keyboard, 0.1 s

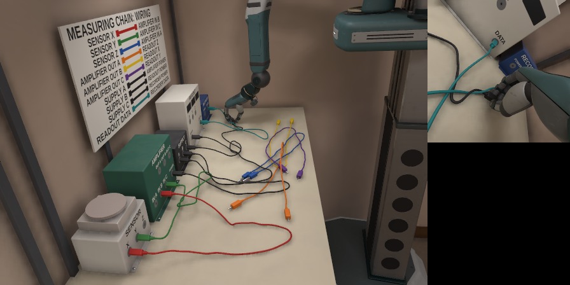R 43 551 1338, 0 98 22, -94 -8 32, 7, tips 16 38 123, 23 61 125, 6 59 124. Base. Camera 567, -4 44 90, 100 9 0

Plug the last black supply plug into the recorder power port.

> d5 r2 w7 e1 x7 thumb 0 -3 2 index 0 2 1 middle 0 1 1
